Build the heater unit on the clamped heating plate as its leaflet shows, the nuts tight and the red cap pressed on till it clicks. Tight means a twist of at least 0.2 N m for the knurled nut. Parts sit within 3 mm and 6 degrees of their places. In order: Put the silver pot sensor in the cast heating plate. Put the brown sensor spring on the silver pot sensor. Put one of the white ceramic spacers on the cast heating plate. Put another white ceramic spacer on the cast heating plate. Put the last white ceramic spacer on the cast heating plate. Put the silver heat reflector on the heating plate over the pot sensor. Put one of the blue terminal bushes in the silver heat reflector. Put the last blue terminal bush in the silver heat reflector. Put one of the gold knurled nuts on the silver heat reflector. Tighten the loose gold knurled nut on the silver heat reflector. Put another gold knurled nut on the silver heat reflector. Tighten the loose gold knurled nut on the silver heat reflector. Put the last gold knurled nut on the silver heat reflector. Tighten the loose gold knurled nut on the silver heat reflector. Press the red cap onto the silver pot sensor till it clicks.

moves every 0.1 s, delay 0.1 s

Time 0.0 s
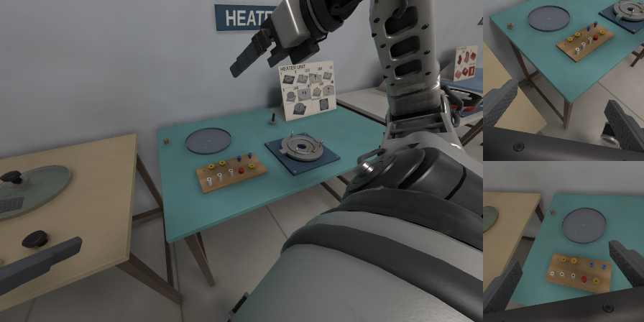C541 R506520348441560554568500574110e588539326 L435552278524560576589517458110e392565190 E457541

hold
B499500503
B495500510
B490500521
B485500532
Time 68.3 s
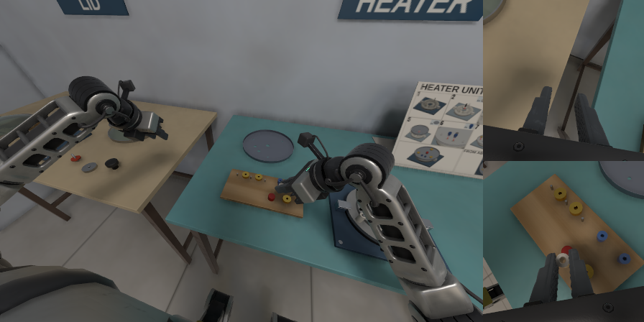C544 R530591318458581542571500571015e584591250 L434578359507582557599500487030e386560278 E517544

R555492484499515499500e526497471
R555492484500515499500e525495470
R555492484500515500500e523494469
R555492484499515500500e521493469
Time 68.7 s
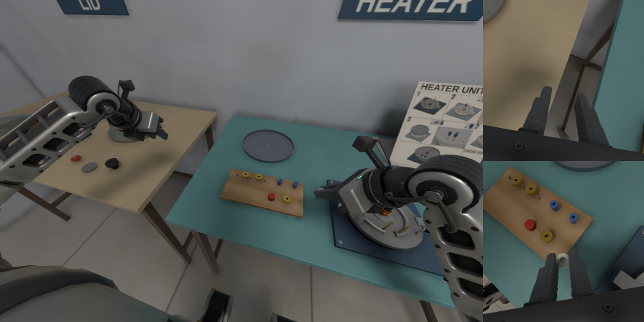C544 R551588312467581549583500556015e596591237 L434578359507582557599500487030e386560278 E517544

R555492484499515500500e518492469
R555491484500516500500e516492469
R556491484500516500500e514492470
R556492484500515499500e511492473
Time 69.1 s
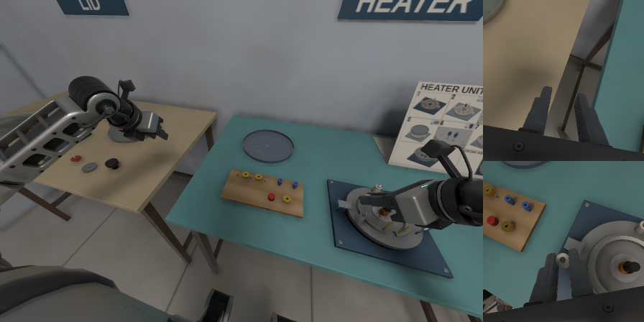C544 R575584305479581555594501535015e604587224 L434578359507582557599500487030e386560278 E517544

R556492483499515499500e508492475
R555492483499515500500e506493478
R552495484500515500500e503495481
R541505487500512500500e497501483
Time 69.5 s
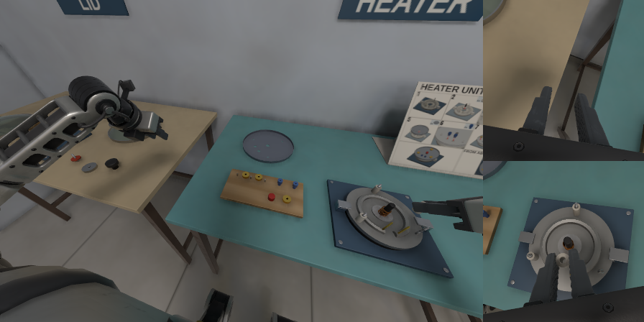C544 R602580297493581558599501511015e608584213 L434578359507582557599500487030e386560278 E517544

R529515491500508499500
R516523496500504499500
R506524498
R501515499
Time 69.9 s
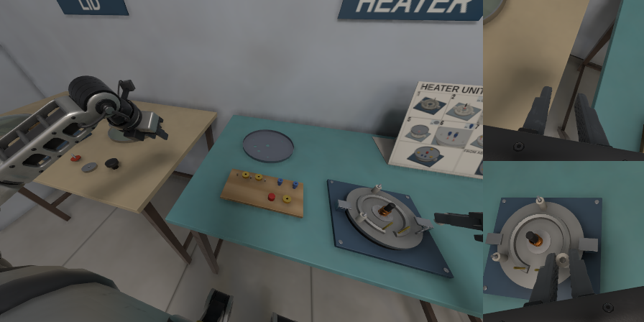C544 R613587294500581559600500501015e605586206 L434578359507582557599500487030e386560278 E517544

R500505500
hold
hold
R500502501
R499505502
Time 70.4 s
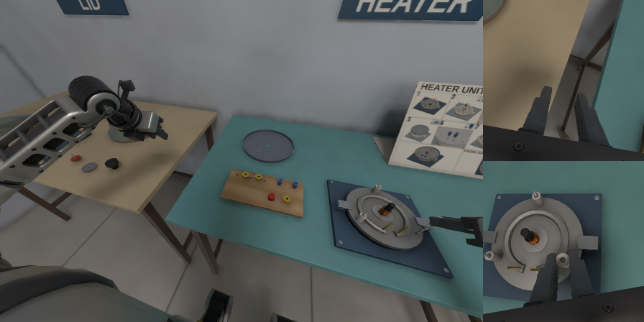C544 R613589294500581559600500500015e603587204 L434578359507582557599500487030e386560278 E517544

R499507501
R500508500
R500510500
R500512500
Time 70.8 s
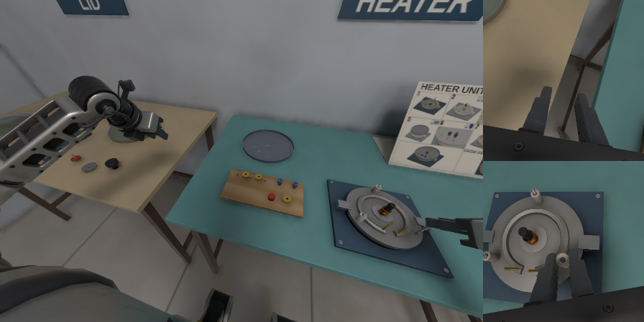C544 R613592294500581559600500500015e602588203 L434578359507582557599500487030e386560278 E517544

R500514500
R500515500
R500514500
R500513500500501500500
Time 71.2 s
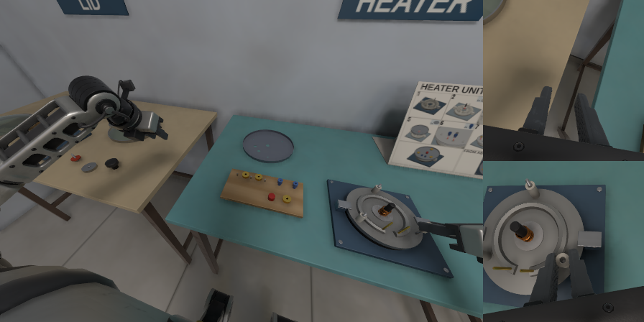C544 R613597294500581559600500501015e599589201 L434578359507582557599500487030e386560278 E517544

R500509500
R500506500500500500500
hold
hold
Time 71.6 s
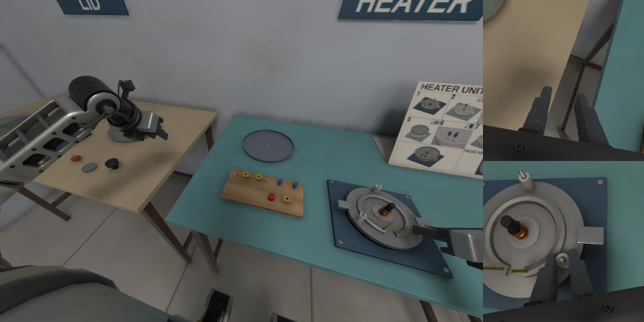C544 R613602294500581559600500500015e598590199 L434578359507582557599500487030e386560278 E517544

hold
R500500500500500500514 L513501508500501500500
R500498500500500500513 L527502517500502500500
R500488501e504499506 L538503524500503500500
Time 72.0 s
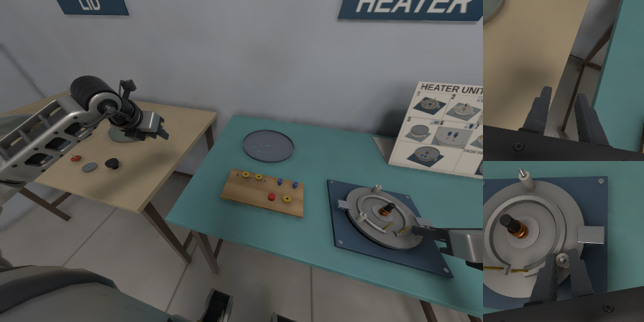C544 R613602294500581559600500500015e598590200 L436578361507582557599500487030e387561280 E517544

R500476504e510496513 L544504527500503500503
R501474515500501500500 L547505529500503500500
R501477528500502500500 L548508529501504500496
R502481540500503500500 L547511529501504500500
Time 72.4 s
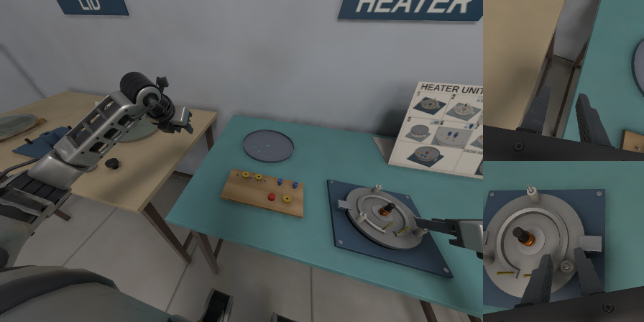C544 R613594297500581559600500499028e601589205 L454580372510582556598500483033e403567296 E517544

R502483547500503500500e513490551 L545514528500504500500
R502483550500503500500e507490554 L545516528500503499500
R501484550500504500500e502488553 L544518528501503499500
R500485550500504500500e498487551 L543520527501504499500
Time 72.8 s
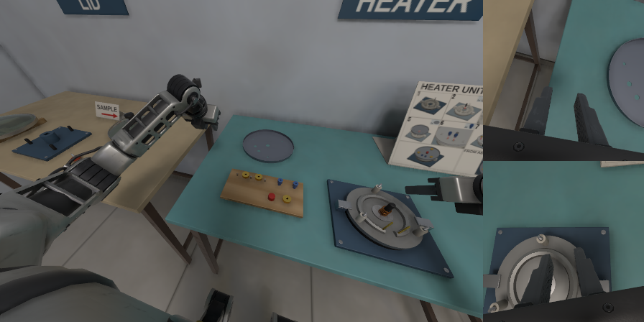C544 R613586316503581558600500495028e607584226 L474586384513582555597500477029e421570307 E517544

R498486550500504500500e494486550 L543523527501504500503
R492489550501504500500e489486547 L542525526500503500500
R486493550501503500500e484487544 L540525524500503499496e537489511
R480498548501503500500e485486538 L532521520501503499500
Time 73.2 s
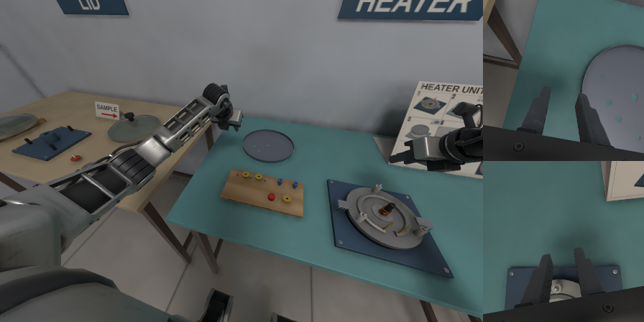C544 R612581338506582557599500489028e605578248 L493595396515582555596501472032e439568313 E517544

R474503546500504500500e488483533 L523516515501502499500
R469507542500504500500e488483528 L513510508e513493503
R466510538501504500500e486485526
R463514535501505500500e487485523
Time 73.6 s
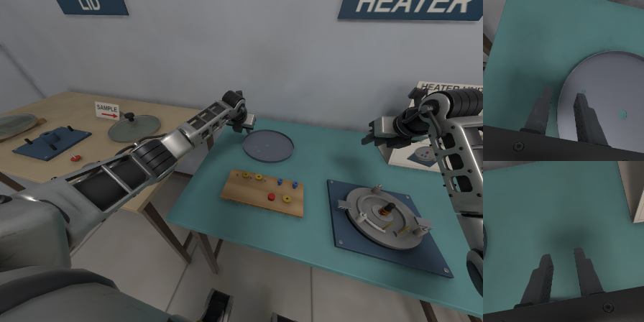C544 R602581357509582556599500483028e599570263 L504602403518582555595500469029e450564316 E517544

R460516532500505500500e486484523
R459518529500504501500e482486522
R457520527501504501500e478486523
R456521524501504500500e476486521
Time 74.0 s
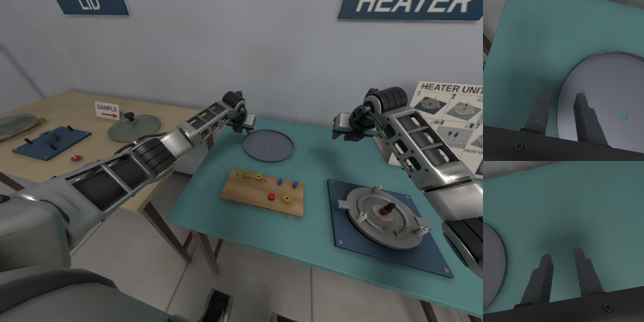C544 R586587371514582555597500476028e592563273 L503602403518582555595500469029e450564316 E517544

R456522522500503500500e471487521
R456522521500503501500e466488520
R458520519500503501500e463487519
R466516515500502500500e464490515
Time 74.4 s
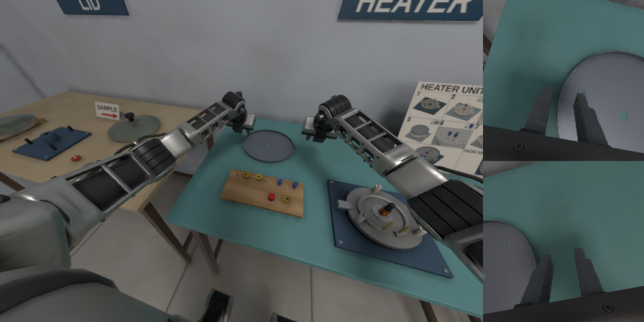C544 R568596381517582555596500471028e580557282 L503602403518582555595500469029e450564316 E517544

R475512511500501500500e470493509
R486508505
hold
hold
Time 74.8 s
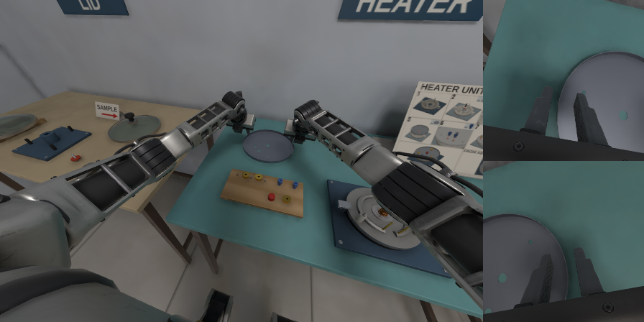C544 R557602386518582554595500468028e568554287 L503602403518582555595500469029e450564316 E517544

hold
R498508501501500500492 L500508501499500500492
R498516501 L500516501
R499519501e494501501 L500518501
